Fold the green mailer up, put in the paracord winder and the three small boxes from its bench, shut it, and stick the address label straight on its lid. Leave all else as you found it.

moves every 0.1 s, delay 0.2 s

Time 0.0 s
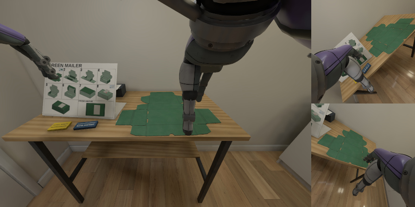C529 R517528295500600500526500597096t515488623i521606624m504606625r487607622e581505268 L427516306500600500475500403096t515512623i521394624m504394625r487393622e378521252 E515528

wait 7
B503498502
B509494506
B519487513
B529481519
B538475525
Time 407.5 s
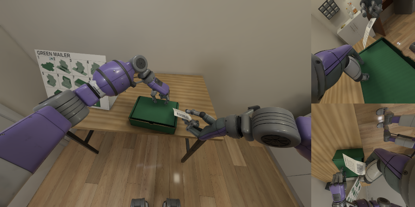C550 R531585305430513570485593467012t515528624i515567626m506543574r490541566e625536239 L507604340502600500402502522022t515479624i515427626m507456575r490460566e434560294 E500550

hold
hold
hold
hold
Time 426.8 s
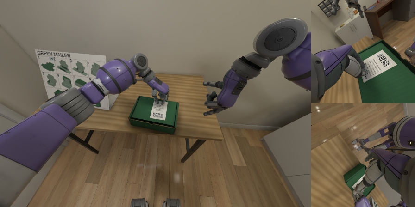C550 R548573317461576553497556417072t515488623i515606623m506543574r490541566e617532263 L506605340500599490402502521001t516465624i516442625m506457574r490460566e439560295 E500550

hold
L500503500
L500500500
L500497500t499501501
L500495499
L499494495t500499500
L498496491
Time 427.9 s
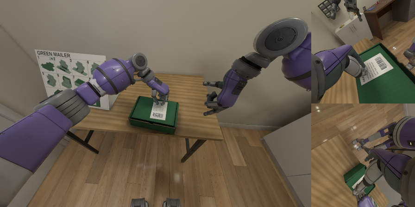C550 R548573317461575553497556417072t515488623i515606623m506543574r490541566e617532263 L505602336500599490402502521001t515465624i516442625m506457574r490460566e435560294 E500550

L498503489
L498504490
L499505494
L499507498
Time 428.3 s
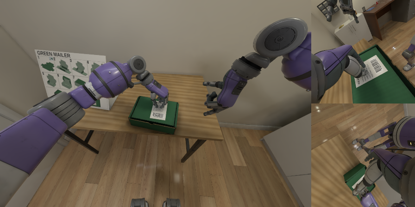C550 R548573317461575553497556417072t515488623i515606623m506543574r490541566e617532263 L505603331500599489402502521001t515465624i516442625m506457574r490460566e431561292 E500550

L500506500
L500504500
L500504500
L500505500
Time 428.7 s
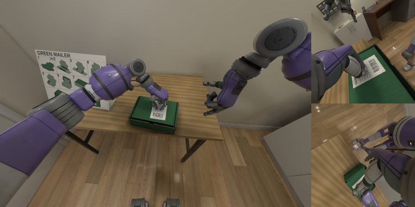C550 R548573317461575553497556417072t515488623i515606623m506543574r490541566e617532263 L504605330500599490402502521001t515465624i516442625m506457574r490460566e430563292 E500550

hold
hold
hold
L500505499
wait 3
L500502500t500501500
L500500500
L500497500
L500494499
L499494495
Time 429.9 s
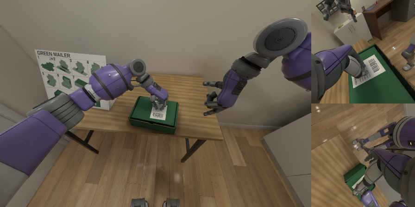C550 R548573317461576553497556417072t515488623i515606623m506543574r490541566e617532263 L504605330500599489402502521001t515466624i516442625m506457574r490460566e430563291 E500550

L498496491
L498497489t500499500
L498497489
L498500489
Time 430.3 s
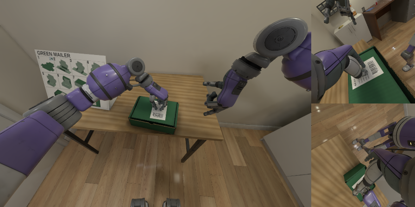C550 R548573317461575553497556417072t515488623i515606623m506543574r490541566e617532263 L504603328500599490402502521002t515466624i516442625m506457574r490460566e429562291 E500550

L498502489
L498504489
L498504490
L499505493
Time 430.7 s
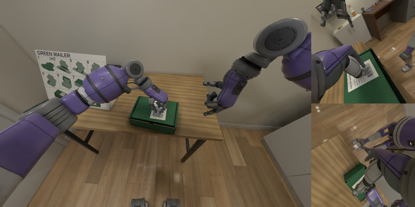C550 R548573317461575553497556417072t515488623i515606623m506543574r490541566e617532263 L503603323500599490402502521001t515465624i516442625m506457574r490460566e425564289 E500550

L500506498
L500506500
L500505500
L500503500
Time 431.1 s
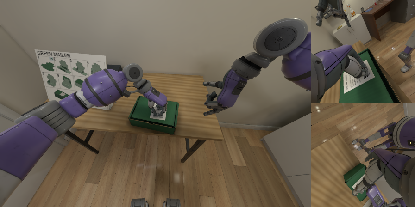C550 R548573317461575553497556417072t515488623i515606623m506543574r490541566e617532263 L503605321500599489402502521001t515465624i516442625m506457574r490460566e424565288 E500550

L500504500
Lt500501500
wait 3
Lt499501501
hold
hold
Lt499502501
hold
hold
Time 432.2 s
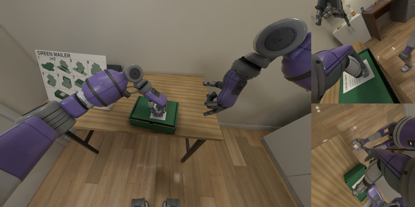C550 R548573317461575553497556417072t515488623i515606623m506543574r490541566e617532263 L503605321500599490402502521001t515465625i516442625m506457574r490460566e424565288 E500550

hold
hold
hold
hold
Lt499503500
hold
hold
hold
Lt498503501
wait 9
L500499500
L500494500
L500490500
L500488500t501499500
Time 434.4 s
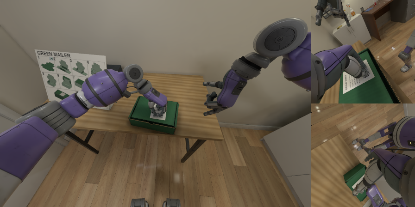C550 R548573317461576553497556417072t515488623i515606623m506543574r490541566e617532263 L503605321500599489402502521003t514467625i516442625m506457574r490460566e424565288 E500550

L500488500t501498499e498492503
L500488500
L500493500
hold
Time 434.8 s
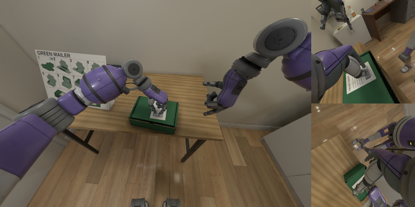C550 R548573317461575553497556417072t515488623i515606623m506543574r490541566e617532263 L503600321500599490402502521002t514466624i516442625m506457574r490460566e423563289 E500550

hold
L492490499501499499500t500502500i499497500
L484481498501498498500t501508500i499491500
L479476498501497498500t500513500i499486500
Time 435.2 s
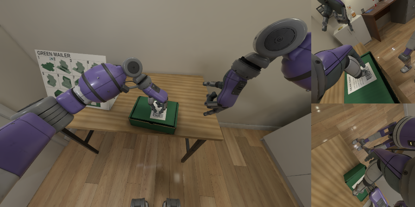C550 R548573317461576553497556417072t515488623i515606623m506543574r490541566e617532263 L503599321500599489402502521002t514466624i516441625m506457574r490460566e423562289 E500550

L479478498501497498500t500517500i499483500
L480478498501497498500t500518500i500483500
L481478498501497498500t500518500i500483500
L481477498501497498500t500518500i500483500
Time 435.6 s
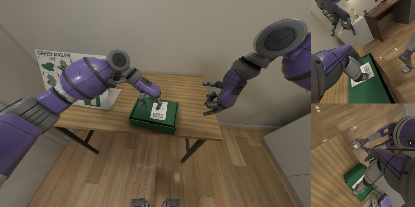C550 R548573317461575553497556417072t515488623i515606623m506543574r490541566e617532263 L494589320504600492402505517025t515481624i515425625m506457574r490460566e415559286 E500550

L480477498502497498500t500517500i500483500
L480477498502497497500t500517498i500484498
L480478498501497498500t501511499
L480477497501497498500
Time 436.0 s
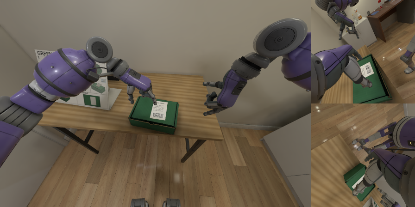C550 R548573317461575553497556417072t515488623i515606623m506543574r490541566e617532263 L486580319507600495401508513060t515504624i515401625m506457574r490460566e408556283 E500550

L480477498501497498500t500501500e483487490
L480477498501497498500
L480477498501497498500
L480478497501497498500
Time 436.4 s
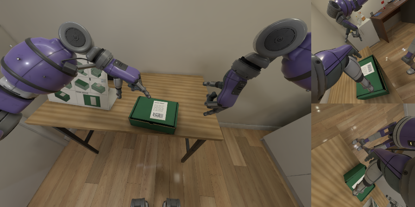C550 R548573317461575553497556417072t515488623i515606623m506543574r490541566e617532263 L478570319511599497401511508071t515512623i515395624m506457574r490460566e401552279 E500550

L482479498501497498500
L489487499
hold
L499500500500500500500
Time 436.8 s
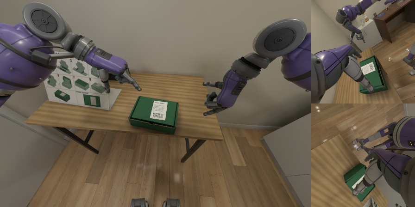C550 R548573317461575553497556417072t515488623i515606623m506543574r490541566e617532263 L471561318514599499401514504071t515512623i515395624m506457574r490460566e395548274 E500550

hold
hold
hold
hold
hold
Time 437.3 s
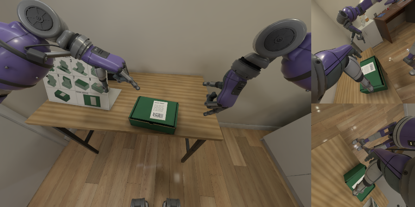C550 R548573317461576553497556417072t515488623i515606623m506543574r490541566e617532263 L470561317514599499401514504071t515512623i515395624m506457574r490460566e394547274 E500550

hold
hold
hold
hold
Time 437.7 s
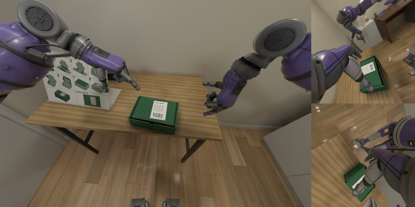C550 R548573317461575553497556417072t515488623i515606623m506543574r490541566e617532263 L470561317514599499401514504071t515512623i515395624m506457574r490460566e394547274 E500550

hold
hold
hold
hold
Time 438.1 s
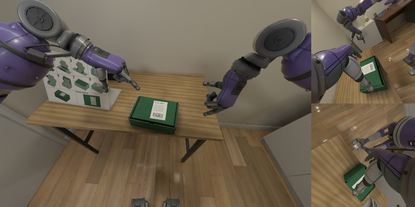C550 R548573317461576553497556417072t515488623i515606623m506543574r490541566e617532263 L470561317514599499401514504071t515512623i515395624m506457574r490460566e394547274 E500550

done
